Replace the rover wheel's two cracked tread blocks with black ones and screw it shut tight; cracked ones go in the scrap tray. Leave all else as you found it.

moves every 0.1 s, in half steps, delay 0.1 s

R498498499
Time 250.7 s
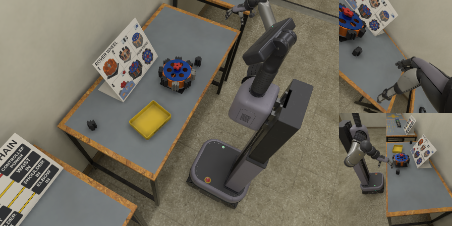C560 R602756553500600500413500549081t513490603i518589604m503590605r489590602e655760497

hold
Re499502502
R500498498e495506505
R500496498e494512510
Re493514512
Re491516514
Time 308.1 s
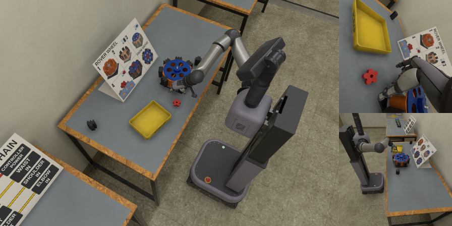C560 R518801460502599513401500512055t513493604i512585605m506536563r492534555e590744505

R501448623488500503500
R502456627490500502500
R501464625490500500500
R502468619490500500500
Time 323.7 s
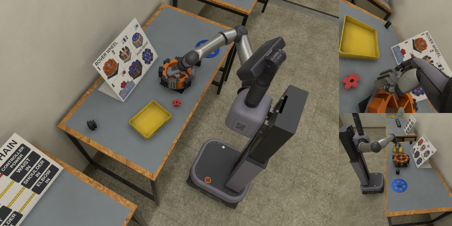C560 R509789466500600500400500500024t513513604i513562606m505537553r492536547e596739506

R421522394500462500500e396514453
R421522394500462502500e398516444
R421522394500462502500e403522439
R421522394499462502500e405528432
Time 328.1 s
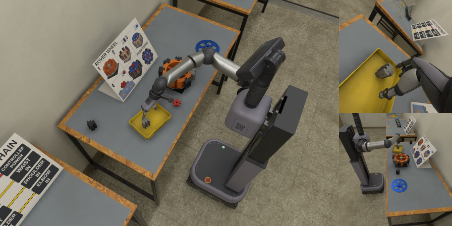C560 R481804427500600500424500435050t513496604i512583606m505536562r492534555e557754482

R596474600500470500500e590512589
R597476602500470498500e595510580
R596476600500468498500e597512569
R594474601500468498500e597512559
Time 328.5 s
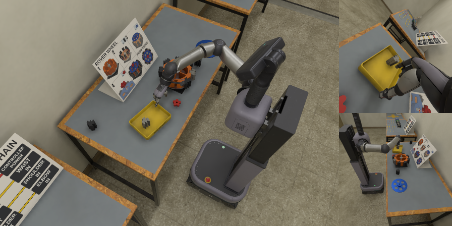C560 R497799445499600500437500423050t513496604i512583606m505536562r492534555e573755499

R594476601501468498500e594512549
R594474601501468498500e592514541
R594476601501468498500
R594476601500470498500
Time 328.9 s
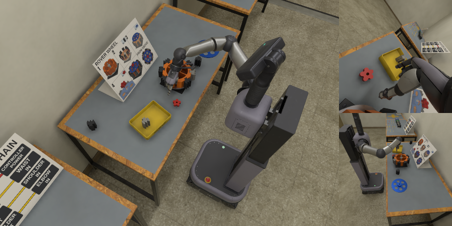C560 R513795463500600500452500412050t513496604i512583606m505536562r492534555e589757508

R595476603500470498500
R595476603500470500500
R594482601500468500500
R591500597501468498500e567516506
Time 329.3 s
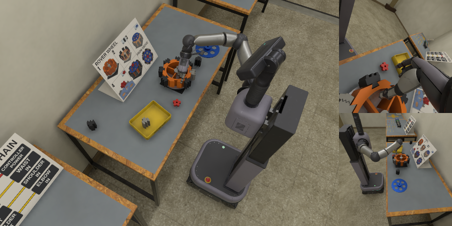C560 R529791481499600500468500405050t513496604i512583606m505536562r492534555e605758512

R583522589501470498500
R559540564501476498500
R534546537500482498500
R513536513
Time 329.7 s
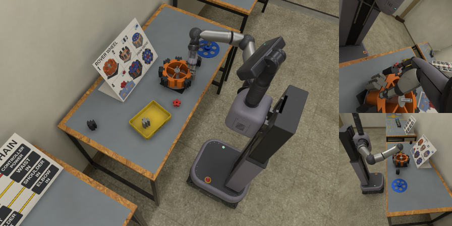C560 R542795495499600500484500401050t513496604i512583606m505536562r492534555e615761513

hold
R502506500502498500500
hold
hold
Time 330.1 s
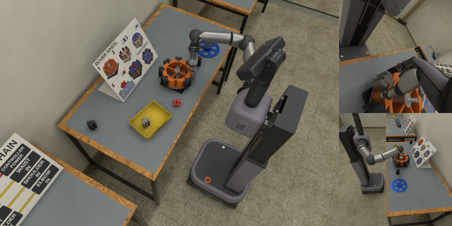C560 R543799496500600500488500401050t513496604i512583606m505536562r492534555e616762513

R500498498
hold
R500500498t500504500i500498500
R500516498t500512500i500490500
R498534499t500512500
R498536499t500511500i500492499
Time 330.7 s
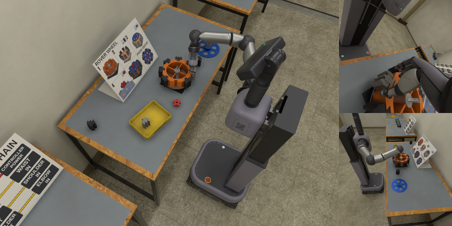C560 R543800497500600500488500401040t513504605i512576606m505536562r492534555e616762513

R500526498t500511500i500492499
R500512498t500510500i500490500
Rt500509500i500488500
Rt500498500i500498500
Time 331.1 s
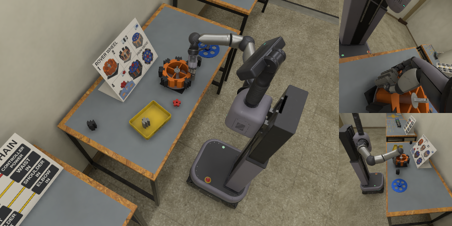C560 R543804497500600500488500401024t512514605i512567606m505536562r492534555e616763513

Rt501506499i501492499m500500499r500500499
Rt501515497i502485497m500500497r500500498
Rt502521495i503480495r500500497
R500500500m500500497
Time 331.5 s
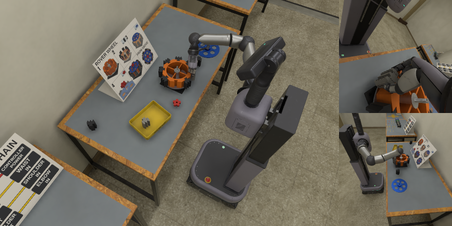C560 R543805497500600500488500401023t513515605i512565605m505536560r492534554e616763513

Rt502522494i503477494m500500497r500500498
Rr500500498
Rm500500497r500500498
Rr500500498
hold
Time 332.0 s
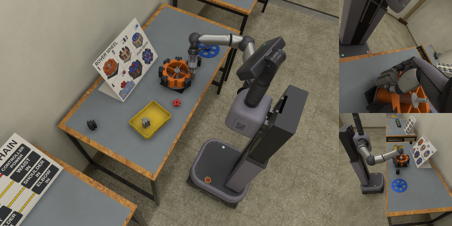C560 R543805497500600500488500401023t512515604i514564605m505536556r492534550e616763513

Rm500500498r500501498
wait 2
R501482498t503522495m500501499r500501499
R501462498
R500440498
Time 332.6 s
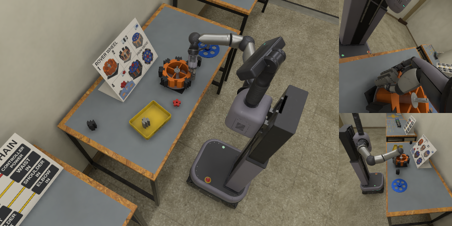C560 R543804497500600500488500401023t512515604i514564605m505537553r492535548e616763513

R500430498
R501428496
R502428491500504500500
R498428476500516500500
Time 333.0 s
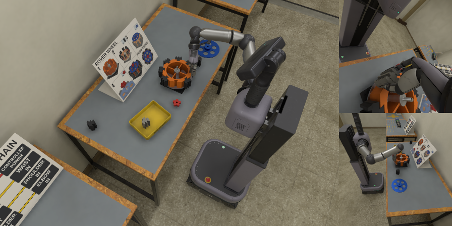C560 R543792497500600500488500401023t513515604i514564605m505537553r492535548e615760513

R493430454500530500500
R481448429500540500500e504492499
R468472411500544500500
R460496403500546500500
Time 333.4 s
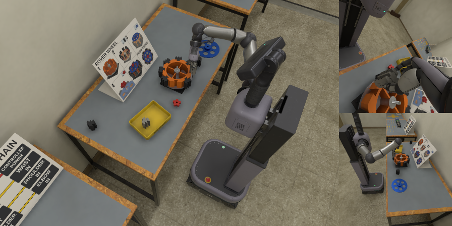C560 R541781488500600501470501404023t513515604i514564605m505537553r492535548e616757513

R454510402498546500500
R452518405498546500500
R449522407499546502500
R443524411500546502500
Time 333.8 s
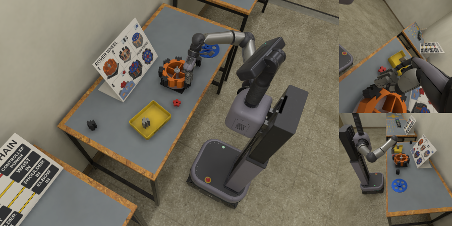C560 R533783472501600500445501416023t513515604i514564605m505537553r492535548e613756513

R440524414500546502500e443488493
R435524419500546500500
R432524422498546500500
R427524427499546502500
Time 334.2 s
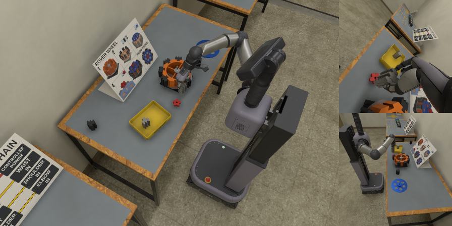C560 R523788457501600500424501435023t513515604i514564605m505537553r492535548e604753511

R423524430500546502500
R419524435500548502500e406476459
R415524438500548502500t503522495i501478495r500501499e402482452
R410526442500548502500e400486442
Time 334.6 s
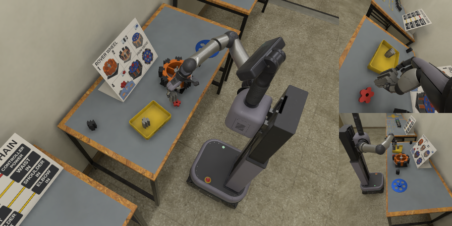C560 R510792446501600500409501458023t513515604i514564605m505537553r492535548e589748506

R408526444500546502500e402488435
R409528446502546501500e407494430
R412528451502544501500
R429528464502536501500
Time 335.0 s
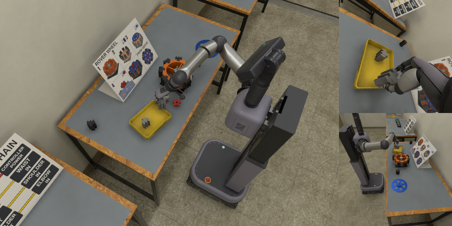C560 R494796436501600500401501484023t515515605i511564605m505537553r492536547e572746496

R449526477500526502500
R472518488500516502500
Rt500522494
hold
